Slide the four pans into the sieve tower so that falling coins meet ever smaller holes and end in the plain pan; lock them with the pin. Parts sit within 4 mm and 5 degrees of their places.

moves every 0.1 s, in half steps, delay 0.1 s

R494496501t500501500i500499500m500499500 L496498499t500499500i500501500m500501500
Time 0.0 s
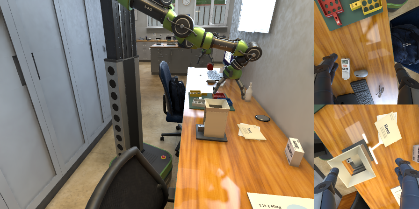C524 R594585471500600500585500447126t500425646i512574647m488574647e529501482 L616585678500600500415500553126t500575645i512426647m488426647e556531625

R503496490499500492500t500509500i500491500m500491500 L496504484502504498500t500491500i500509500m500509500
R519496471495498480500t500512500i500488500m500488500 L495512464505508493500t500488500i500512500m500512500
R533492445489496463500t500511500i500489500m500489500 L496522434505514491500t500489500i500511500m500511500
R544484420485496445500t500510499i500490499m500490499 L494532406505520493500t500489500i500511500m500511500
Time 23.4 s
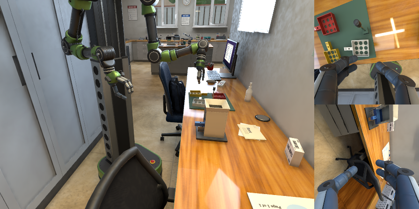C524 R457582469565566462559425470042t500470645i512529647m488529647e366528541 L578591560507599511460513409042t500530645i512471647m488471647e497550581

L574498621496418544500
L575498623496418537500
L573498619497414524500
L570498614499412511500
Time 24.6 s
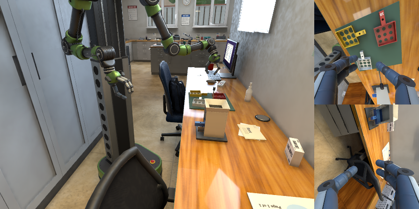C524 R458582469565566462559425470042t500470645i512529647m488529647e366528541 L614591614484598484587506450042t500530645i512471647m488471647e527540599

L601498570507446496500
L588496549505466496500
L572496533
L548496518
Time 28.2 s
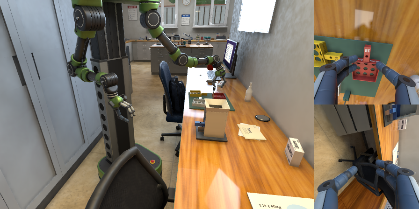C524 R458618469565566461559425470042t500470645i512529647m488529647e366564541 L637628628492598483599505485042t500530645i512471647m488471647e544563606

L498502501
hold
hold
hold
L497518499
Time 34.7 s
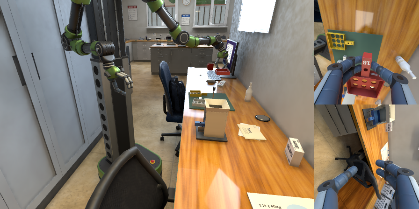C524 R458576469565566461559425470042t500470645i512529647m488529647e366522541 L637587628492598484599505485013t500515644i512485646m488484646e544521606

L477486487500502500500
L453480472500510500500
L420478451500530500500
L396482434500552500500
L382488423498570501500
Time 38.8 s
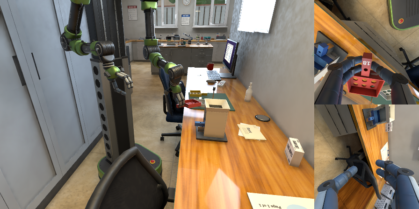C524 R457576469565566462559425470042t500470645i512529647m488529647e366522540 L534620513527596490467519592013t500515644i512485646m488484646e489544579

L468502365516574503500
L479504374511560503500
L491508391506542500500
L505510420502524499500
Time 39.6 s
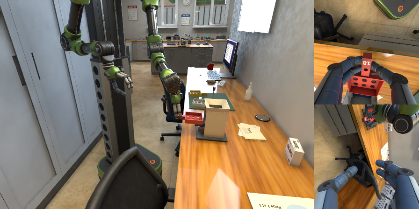C524 R457576468565566462559425470042t500470645i512529647m488529647e366522540 L530622481520597488518509598013t500515644i512485646m488484646e496538549

R499498503
hold
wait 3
L501498504
hold
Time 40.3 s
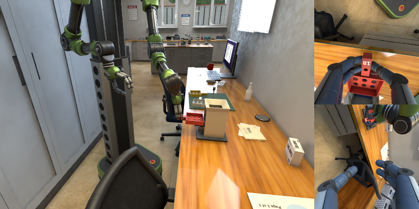C524 R457576469565566462559425470042t500470645i512529647m488529647e366522541 L531623480520597488518509598013t500515644i512485646m488484646e496537548

hold
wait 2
L503496501
L506494500
L510494499
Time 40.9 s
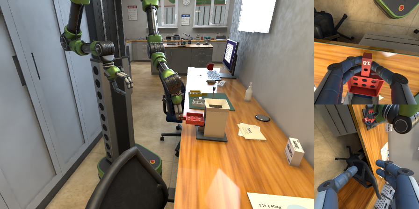C524 R457576469565566462559425470042t500470645i512529647m488529647e366522541 L531623480520597488518509598013t500515644i512485646m488484646e496537548

L512494498
L513496500
L513498500
L513498500
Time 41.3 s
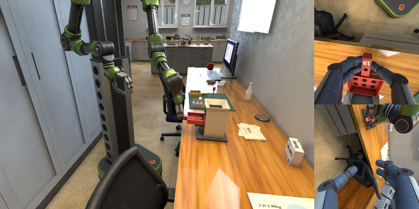C524 R457576469565566462559425470042t500470645i512529647m488529647e366522541 L533622480520597488518509598013t500515644i512485646m488484646e497537548

L513498500
L511498501499500498500
hold
Lt500476489i500524488m500524487
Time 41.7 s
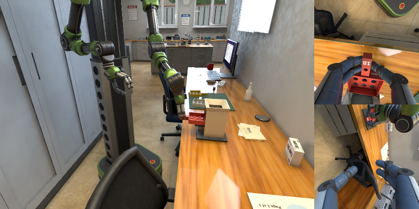C524 R457576469565566462559425470042t500470645i512529647m488529647e366522541 L535622480520597488518509598013t500515644i512485646m488484646e498537547

L500498500
hold
hold
hold
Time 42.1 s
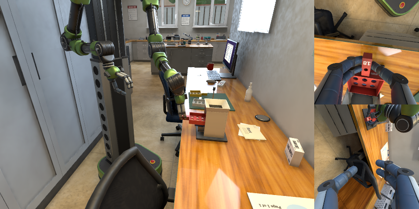C524 R457576469565566462559425470042t500470645i512529647m488529647e366522541 L536622480520597488518509598013t500516644i512485646m488485646e498537547

L503498501
L516500499
L537500496
L558500491
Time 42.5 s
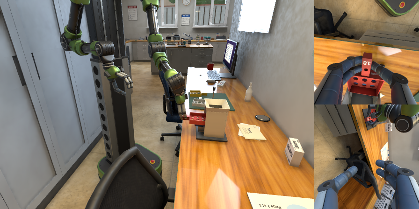C524 R457576469565566462559425470042t500470645i512529647m488529647e366522541 L537622479520597488518509598013t500516644i512485646m488485646e498536546

L572500489
L580500488
L580500488
L570500489
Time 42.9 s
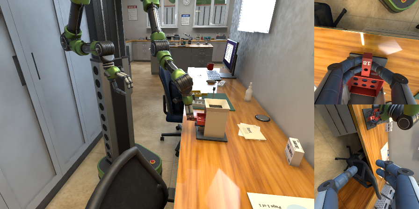C524 R457576469565566462559425470042t500470645i512529647m488529647e366522541 L548623477520597488518509598013t500516644i512485646m488485646e503533541

L558500491
L542498494
L527498497
L515498499
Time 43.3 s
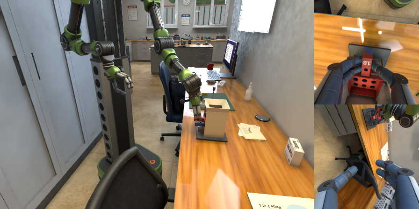C524 R457576469565566462559425470042t500470645i512529647m488529647e366522541 L557623476520597488518509598013t500516644i512485646m488485646e509529535

hold
hold
hold
hold
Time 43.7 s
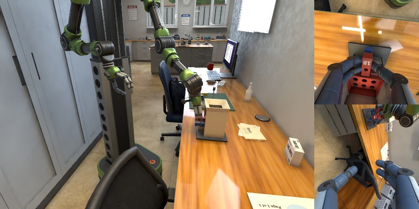C524 R457576469565566462559425470042t500470645i512529647m488529647e366522541 L558623476520597488518509598013t500516644i512485646m488485646e511528534

Lt500481492i500518492m500518492
Lt500494498i500506498m500506498
L501496502t500501500i500499500m500499500
L499492503t500502500i500498500m500498500
L485476505500496500500t500503500i500497500m500497500
L465460509500488500500t500503500i500496500m500496500
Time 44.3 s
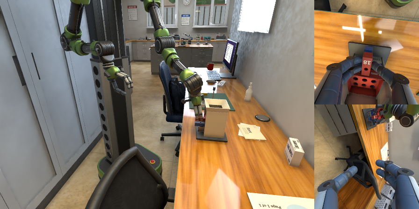C524 R457576469565566462559425470042t500470645i512529647m488529647e366522541 L558622476520597488518509598019t500518645i512483646m488482646e510528535

L436454517498468501500t500511500i500489500m500490500
L415460528498448501500m500490500
L412474546489432499500i500492500
L424486563480426498500t500503500
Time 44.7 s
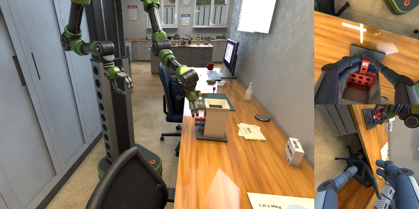C524 R457576469565566462559425470042t500470645i512529647m488529647e366522541 L549616478523597490500510600037t500528645i512474646m488473646e505533541

L451496580474422498500
L473498589472420499500
L492498591477416501500
L502500588482416502500
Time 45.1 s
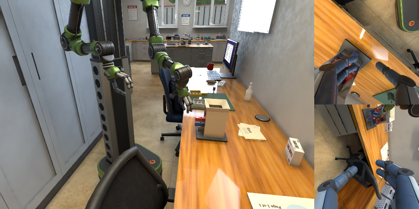C524 R457576469565566462559425470042t500470645i512529647m488529647e366522541 L541615490529595488459523588041t500530645i512471646m488471646e499540556

L509500583487414504500
L511500578490414508500
L514498575494414508500
L518498574497414511500
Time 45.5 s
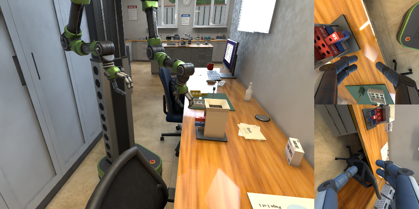C524 R457576469565566462559425470042t500470645i512529647m488529647e366522541 L543615503530595495423527558041t500530645i512471646m488471646e496543568

L520500573502414512500
L522500573503414514500
L522500573507416515500
L522500573508416516500
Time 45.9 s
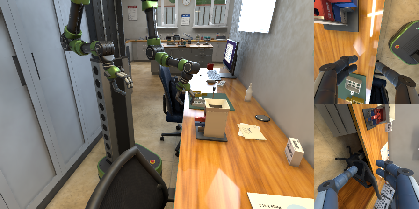C524 R457576469565566462559425470042t500470645i512529647m488529647e366522541 L546615515523597508404521516041t500530645i512471646m488471646e495543572

L525500574510416518500
L527500575510416518500
L527500573508416512500
L527500573504416507500
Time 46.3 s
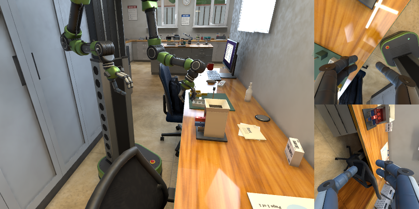C524 R457576469565566462559425470042t500470645i512529647m488529647e366522541 L550615527507598520405512471041t500530645i512471646m488471646e497543574

L527500573503414501500
L528500573499414498500
L530502570499414498500
L530504570501414497500
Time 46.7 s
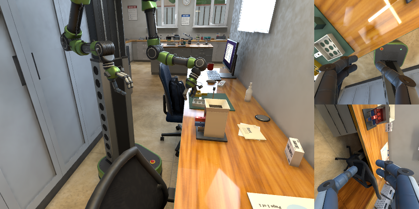C524 R458576469565566462559425470042t500470645i512529647m488529647e366522541 L554615538495597522428511431041t500530645i512471646m488471646e495544578

L532502571501414497500
L532504571501414497500
L535504573501414497500
L535504573501414497500
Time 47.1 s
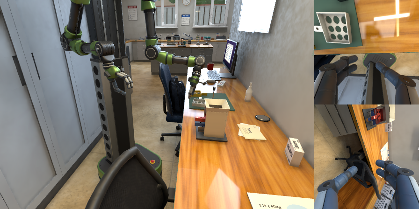C524 R457576469565566462559425470042t500470645i512529647m488529647e366522541 L559616549486598517468512406041t500530645i512471646m488471646e492544581

L537506574502414499500
L539506573502414499500
L543506572502414499500
L545508573501414497500
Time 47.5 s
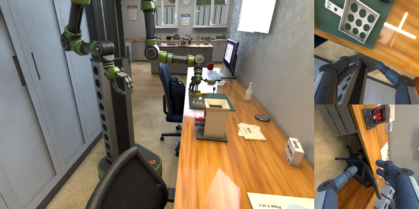C524 R457576469565566462559425470042t500470645i512529647m488529647e366522541 L565617561479597509515512402041t500530645i512471646m488471646e490544582

L550510574501414497500
L553512577503414497500
L558512580504414499500
L561514581504414499500
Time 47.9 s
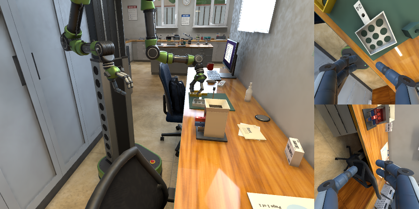C524 R457576469565566462559425470042t500470645i512529647m488529647e366522541 L573619572478597499559513420041t500530645i512471646m488471646e491544582

L561518583502418499500
L561522583502424499500
L559528577502438499500
L552532569502454499500
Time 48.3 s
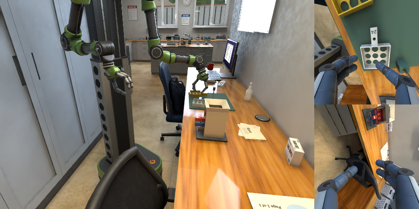C524 R457576469565566462559425470042t500470645i512529647m488529647e366522541 L583622585479597490588514454041t500530645i512471646m488471646e496544584

L541536554502472499500
L527536537
L515526520
hold
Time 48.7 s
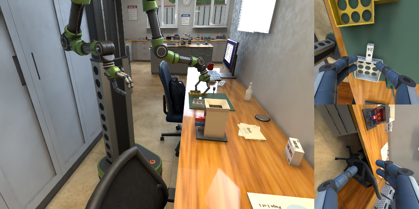C524 R458576469565566462559425470042t500470645i512529647m488529647e366522541 L590628594481597487594514468041t500530645i512471646m488471646e504543586

hold
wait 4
L499500498
hold
hold
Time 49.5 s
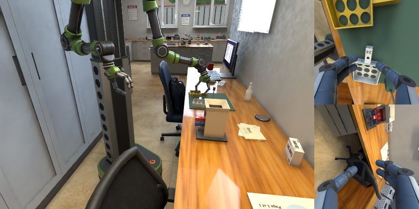C524 R458576469565566462559425470042t500470645i512529647m488529647e366522541 L590629594481597488594514469041t500530645i512471646m488471646e505542587

hold
L497518499
L497538499
L497554499
L499558498
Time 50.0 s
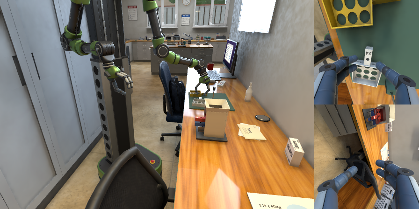C524 R457576469565566462559425470042t500470645i512529647m488529647e366522541 L590632594481597487594514468041t500530645i512471646m488471646e506542587

L499550498
L497540497
L497524499
hold
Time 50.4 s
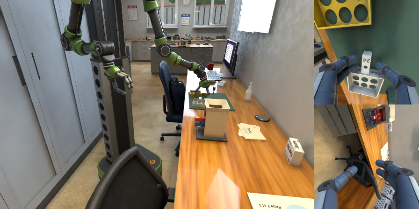C524 R458576469565566462559425470042t500470645i512529647m488529647e366522541 L590640594481597487594514469041t500530645i512471646m488471646e511541588

hold
hold
hold
Lt500497500i500505500m500504500
Lt500497500
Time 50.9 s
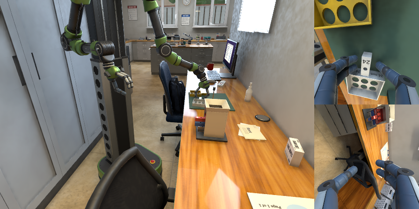C524 R458576469565566462559425470042t500470645i512529647m488529647e366522541 L590641594481597488594514469041t500530645i512471646m488471646e512541588

Lt500497500
Lt500497500i500505500m500504500
Lt500497501m500504501
Lt500497501i500505501
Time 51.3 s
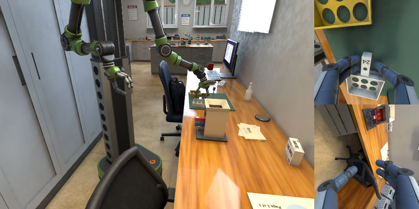C524 R458576469565566462559425470042t500470645i512529647m488529647e366522541 L590641594481597488594514469032t500526645i512477646m488476646e512541588

Lt500496500i500505500m500504500
Lt500495500i500505500m500506500
Lt500495500i500506500m500506500
Lt500496500i500505500m500505500
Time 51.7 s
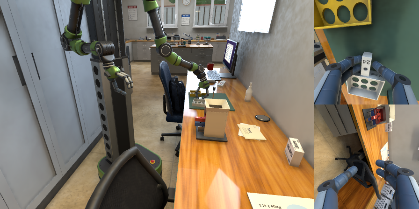C524 R458576469565566462559425470042t500470645i512529647m488529647e366522541 L590641594481597488594514469022t500521645i512483647m488481647e511541588

Lt500495500i500506500m500506500
Lt500501500i500501500m500503500
Lt500489496i500509497m500509497
Lt500478490i500517492m500517493
L500492500t500470484i500523488m500523489
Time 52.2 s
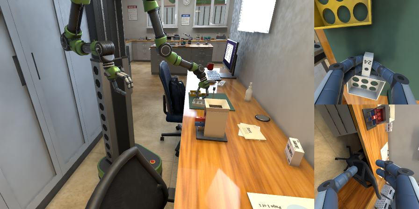C524 R458576469565566462559425470042t500470645i512529647m488529647e366522541 L590641594481597488594514469016t500518645i512486647m488485647e511541588

L500476500
L500460500i500524489m500523489
L497450499
L497446499
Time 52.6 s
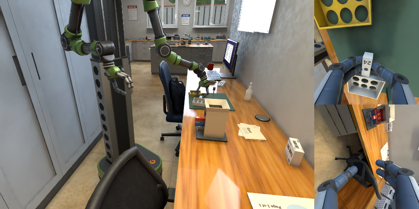C524 R458576469565566462559425470042t500470645i512529647m488529647e366522541 L590638594482597488594514469013t500517644i512486646m488485647e510541588

L497450499
L497462499
hold
hold
